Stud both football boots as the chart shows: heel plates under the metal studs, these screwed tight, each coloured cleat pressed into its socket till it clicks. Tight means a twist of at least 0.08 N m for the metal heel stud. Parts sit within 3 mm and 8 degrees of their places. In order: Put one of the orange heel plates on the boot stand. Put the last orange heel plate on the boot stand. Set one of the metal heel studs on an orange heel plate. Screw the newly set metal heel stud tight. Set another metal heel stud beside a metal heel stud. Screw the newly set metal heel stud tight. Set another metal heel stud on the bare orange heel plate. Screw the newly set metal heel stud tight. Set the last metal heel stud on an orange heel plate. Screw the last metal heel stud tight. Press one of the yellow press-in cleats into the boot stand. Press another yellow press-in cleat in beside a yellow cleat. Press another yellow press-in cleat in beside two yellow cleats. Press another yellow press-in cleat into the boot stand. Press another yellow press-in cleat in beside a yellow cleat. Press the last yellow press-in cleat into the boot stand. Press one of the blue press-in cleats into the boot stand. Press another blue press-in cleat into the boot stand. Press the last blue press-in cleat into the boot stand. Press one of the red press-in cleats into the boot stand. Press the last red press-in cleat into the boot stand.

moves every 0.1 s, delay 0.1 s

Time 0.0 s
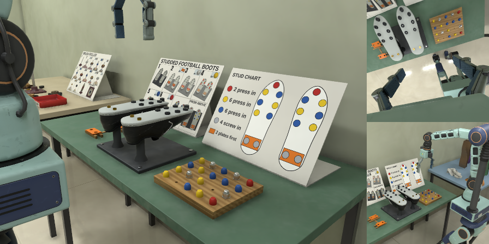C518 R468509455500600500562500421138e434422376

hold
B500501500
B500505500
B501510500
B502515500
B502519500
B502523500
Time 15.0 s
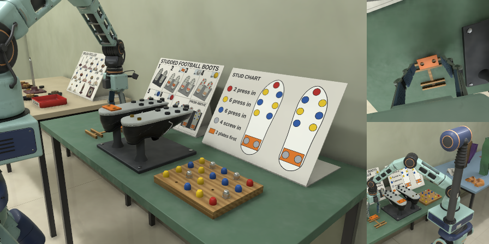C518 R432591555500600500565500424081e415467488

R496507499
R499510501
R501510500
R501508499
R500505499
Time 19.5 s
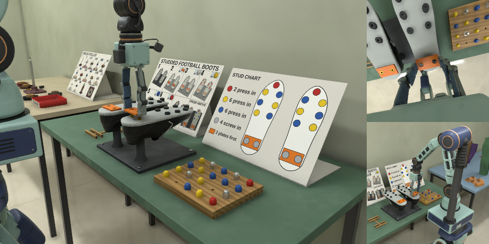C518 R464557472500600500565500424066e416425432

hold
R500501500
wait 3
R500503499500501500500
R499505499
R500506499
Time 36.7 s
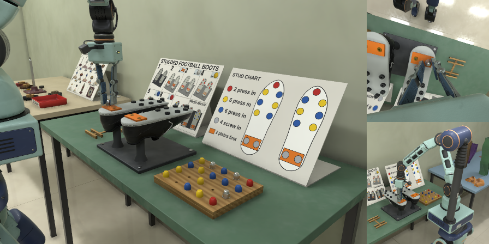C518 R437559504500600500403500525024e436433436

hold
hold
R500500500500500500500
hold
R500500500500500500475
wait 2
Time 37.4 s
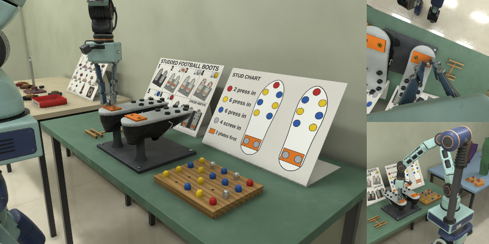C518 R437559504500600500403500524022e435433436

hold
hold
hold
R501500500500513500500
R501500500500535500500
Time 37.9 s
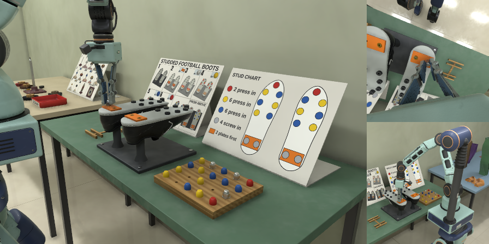C518 R437559504500600500405500531014e434433436

R501500500500549500500
R501500500500555500500
R501500500500555500500
R501500500500556499500
R501500500500555499500
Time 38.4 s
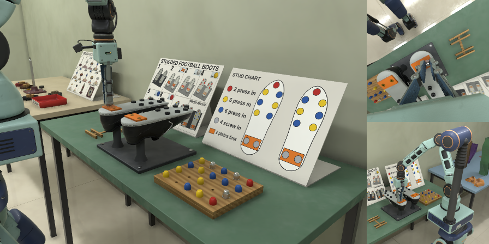C518 R436559504500600500475500597014e427431439

R501500500500555500500
R501500499500555500500
R501500499500556500500
R501500499499555500500
R501500499499554500500
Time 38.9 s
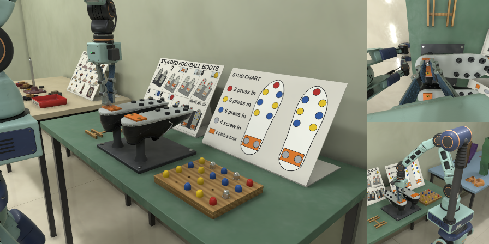C518 R436559504500600500563500577014e421429441

R501500499500555500500
R501500498500555500500
R501500498499555500500
R501500498499555500500
R501500498499555500500
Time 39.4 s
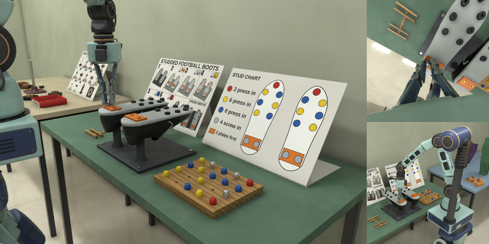C518 R437559504500600500599500484014e416429443

R501500498499556500500
R500500498499556500500
R500500498500554500500
R500500499500555500500
R500500499499555500500
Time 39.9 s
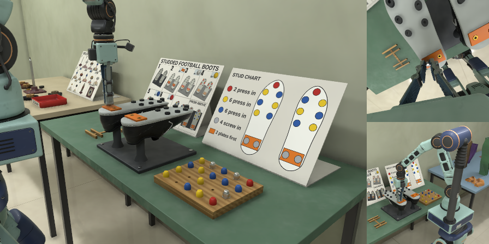C518 R437559504500600501535501406014e411429445

R500500499499554500500
R500500499500555500500
R500500499500555500500
R500500500500555500500
R500500500500555500500
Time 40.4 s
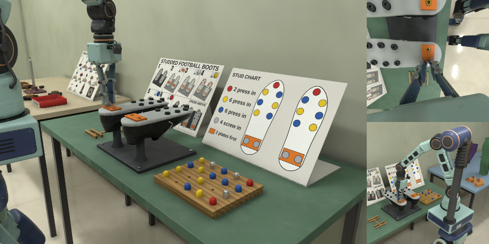C518 R437559504500600500437500422014e407429447

R500500500500555500500
R500500500500555500500
R500500500500554500500
R500500500500542500500
R501500500500520500500
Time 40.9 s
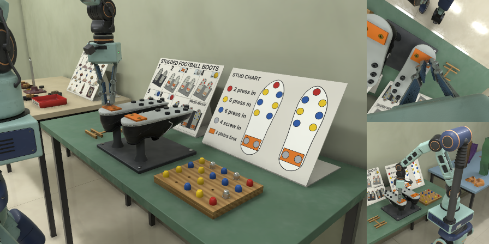C518 R437559504500600500402500519014e401429450

hold
hold
R501500500500500500514
R501500500500500500510
hold
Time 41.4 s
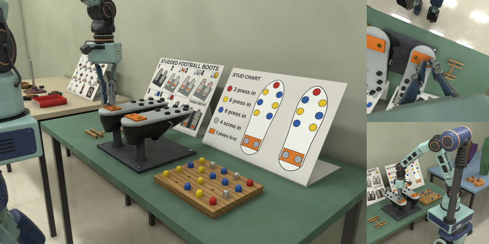C518 R437559504500600500403500524025e401430450

hold
R499500500500496500500
R499500500500476500500
R500500500500456500500
R501500500500446500500
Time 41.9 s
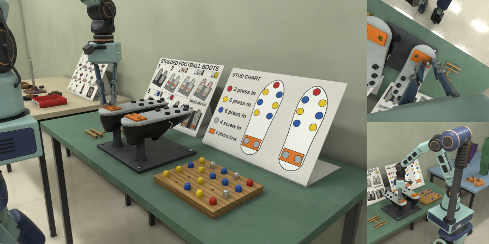C518 R437559504500600500401500490024e403429449

R501500500500445500500
R500500500500445500500
R500500500500444500500
R500500500500445500500
R500500500500445500500
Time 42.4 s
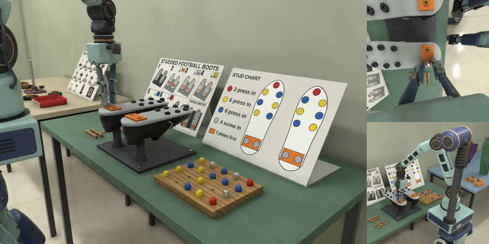C518 R437559504500600500450500413024e407429447

R500500500500446500500
R500500500500445500500
R500500500500445501500
R500500500500446501500
R500500500500444500500
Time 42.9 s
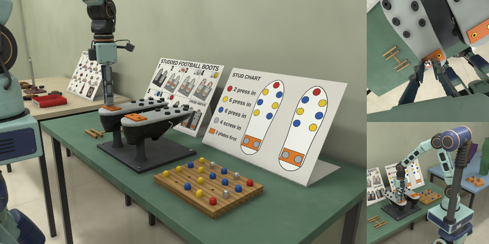C518 R437559504500600500559500419024e413429445

R500500499500445500500
R500500499500446500500
R500500500500446500500
R500500500500445500500
R500500500500445500500
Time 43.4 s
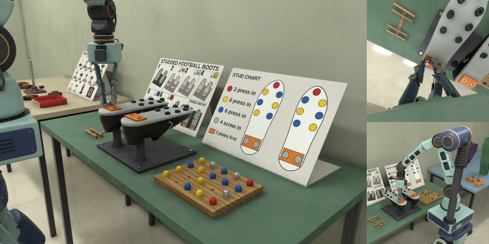C518 R437559504500600500600500500024e416429443

R500500500500446500500
R500500501500445500500
R500500501500445500500
R500500500500444500500
R500500500500445500500
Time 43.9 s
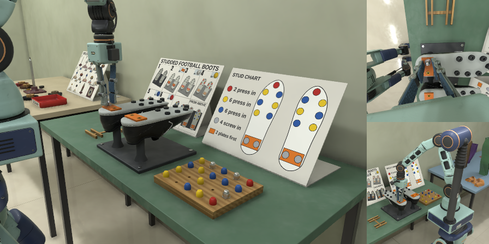C518 R437559504500600500550500587024e422430441

R500500500500445500500
R500500500500446500500
R499501500500446500500
R499501500500445500500
R500500500500445500500
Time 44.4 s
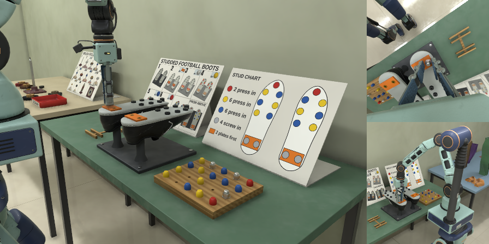C518 R437559504500600500450500587024e428431439

R500500500500445501500
R500500500500449501500
R501500500500469500500
R500500500500490500500
hold
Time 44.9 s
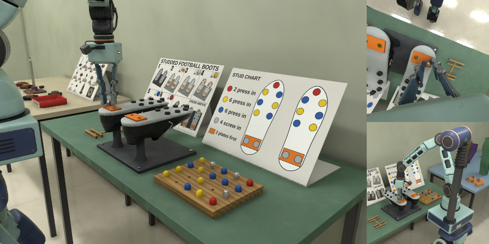C518 R437559504500600500403500524024e436434436

R500500500500500500500
hold
R500500500500500500475
hold
hold
hold
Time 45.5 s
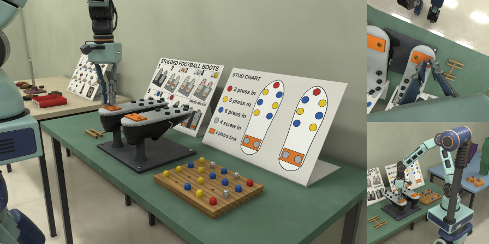C518 R437559504500600500403500523015e436434436

hold
hold
R501500500500504500500
R501500499500523500500
R500500499500543500500
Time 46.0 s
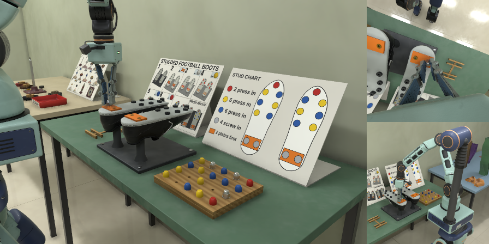C518 R437559504500600500407500537014e435433436

R500500499500553500500
R501500499500554500500
R501500499500555500500
R501500499499554499500
R501500499499554499500
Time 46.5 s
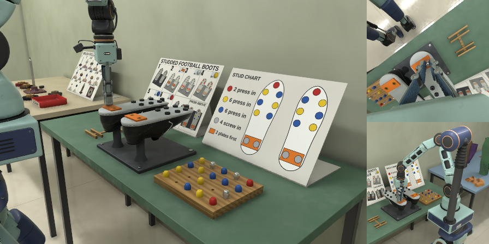C518 R437559504500600500473500596014e428431438

R501500499500554500500
R501500499500554500500
R501499499499555500500
R501500499499554500500
R501500499500554500500
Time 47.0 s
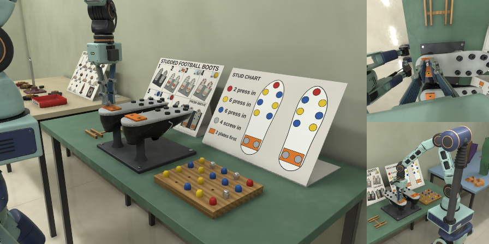C518 R437559504500600500576500565014e421430441

R501500499500555500500
R500500499499555500500
R500500499499553500500
R500500499500554500500
R500500499500554500500
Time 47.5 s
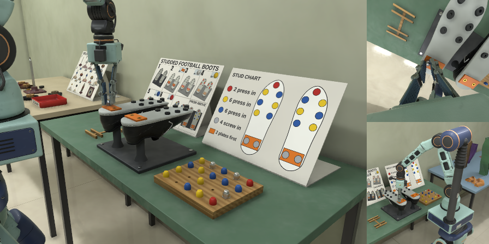C518 R437559504500600501595500468014e415429444

R500500499499553500500
R500500499499555500500
R501500499500554500500
R501500499500554500500
R501500499500553500500
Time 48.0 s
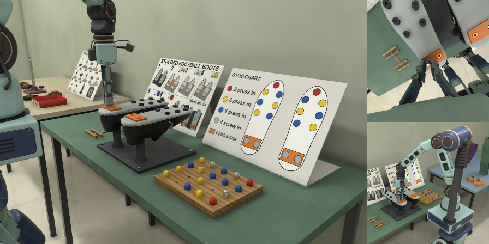C518 R437559504500600500521500402014e411429446

R501500500500553500500
R500500500500555500500
R501500500500553500500
R501500500500553500500
R501501500500553500500
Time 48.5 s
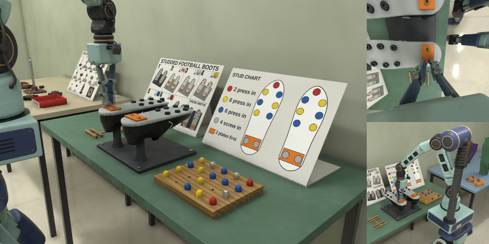C518 R437559504500600500428500431014e406429448

R501501500500555500500
R501501500500555500500
R501501500500552500500
R501500500500538500500
R501500500500525500500
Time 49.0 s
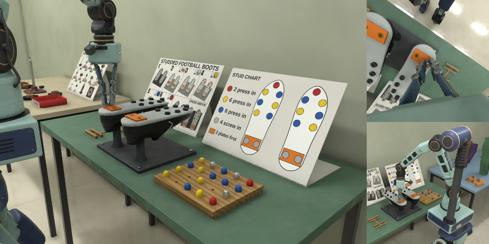C518 R437559504500600500401500512014e402430450

R501500500500516499500
R501500500500512499500
R500500500500499500500
hold
hold
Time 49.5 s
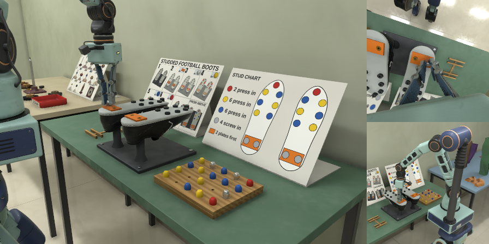C518 R437559504500600500404500528014e401430450

hold
hold
R500500500500500500514
R500500500500500500511
hold
hold
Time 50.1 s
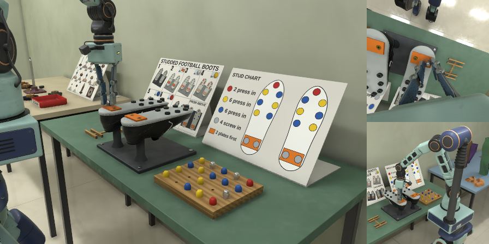C518 R437559504500600500404500528025e401430450

hold
hold
R500489499
R502480498500498500500
R515484490500490500505
R530494483500481500500
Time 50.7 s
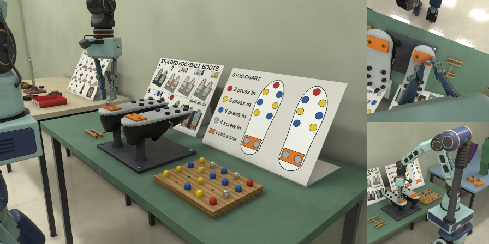C518 R438554503500600500403500524026e400428447

R537499478500476501500
R538499476500472500497
R539499476500469499500
R540498476500467499500
R541498476499465500500
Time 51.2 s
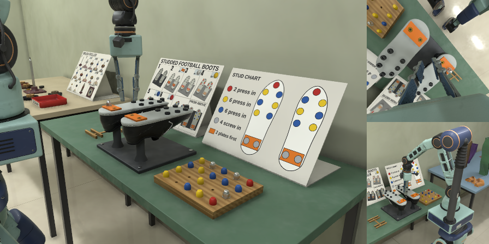C518 R461553490500600501405500468027e411428443

R541498477499463500500
R541498478500463499500
R542498476500461499500
R540500476500460500500
R539501477500460500500
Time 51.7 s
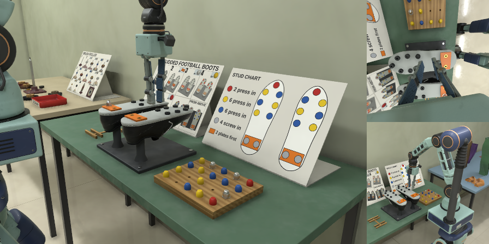C518 R483552477499600500450500413027e423430441

R538505477500460499500
R538510478500459499500
R537515478500460500500
R535520479501461500500
R533525480501462499500
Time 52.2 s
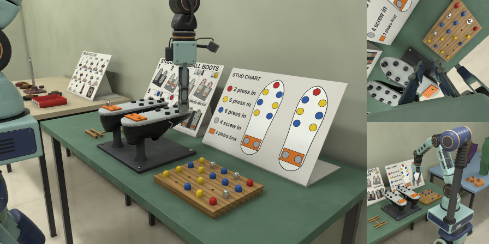C518 R502557466499600500516500401027e436435439

R532530481500463499500
R528533483500465499500
R524534485500467499500
R519536488500468499500
R515537491501470499500
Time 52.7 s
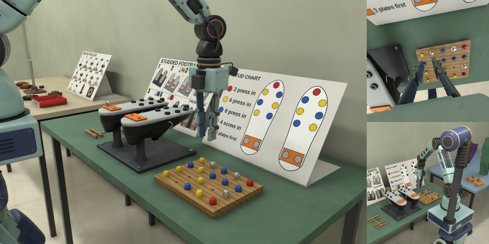C518 R519576457499600500578501438027e457449434

R509530494501473499500
R503519497500478499500
R500511500500487499500
R500507501
R500503500
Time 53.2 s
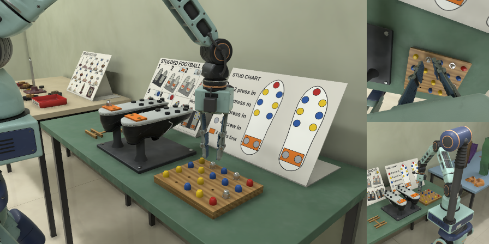C518 R521587455500600500594501467027e464455431

hold
hold
R501507500
R502514500
R502514499
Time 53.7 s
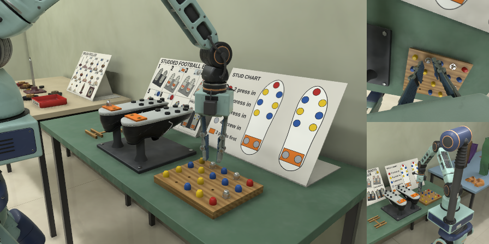C518 R521590455500600500594500467027e465457432

R500511499
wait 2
R500500500
hold
R500500500500500500472
R500500500
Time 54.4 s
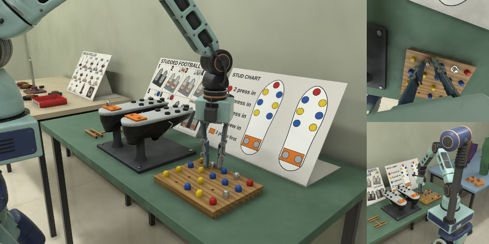C518 R522593455500600500594500467027e467459432

hold
hold
hold
hold
hold
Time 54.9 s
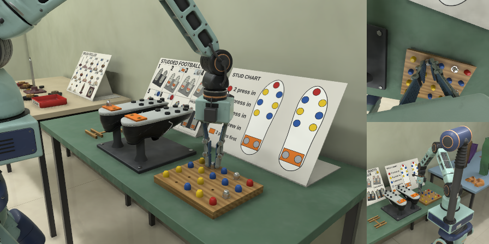C518 R522593455500600500594500467014e467459432

hold
R500493500
R499484500500498500500
R497476502500490500500
R495471503500481500500
